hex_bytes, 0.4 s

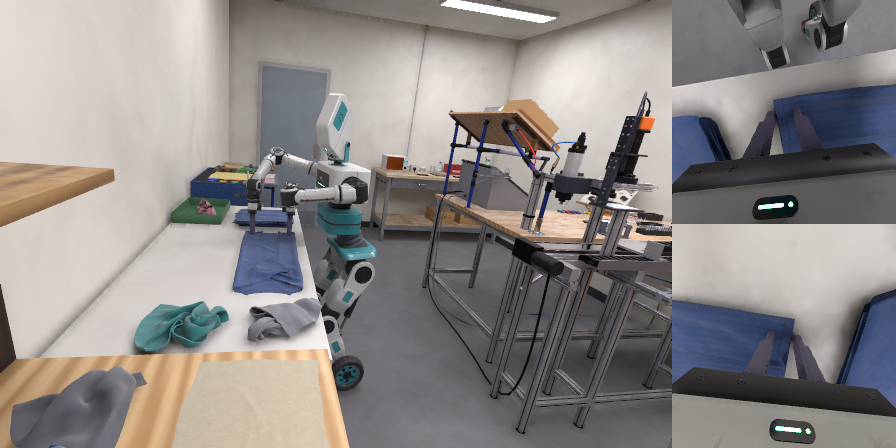R -405 617 1771, 0 100 0, -17 0 99, 36. L -207 617 1804, 0 100 0, 16 0 -99, 36. Base. Camera 1455, 3 29 96, 100 -9 0

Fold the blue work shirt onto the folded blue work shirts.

80280483A800800800B7C8027FF833800800800B88800800800
